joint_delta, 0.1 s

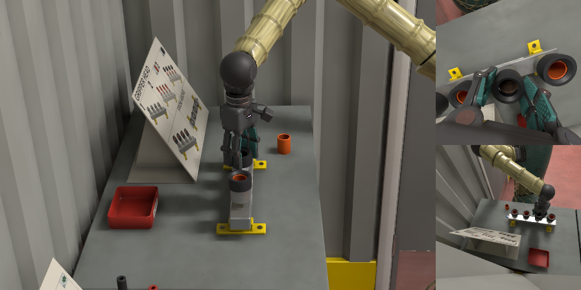R joints 136 34 45 98 -54 -74 -79, 757 -194 1002, 0 0 -100, 84 54 0, 54. Torso joints 494. Camera 1277 1267 1918, -26 -83 -50, -94 32 -4

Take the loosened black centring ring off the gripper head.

R501500500499502499499491
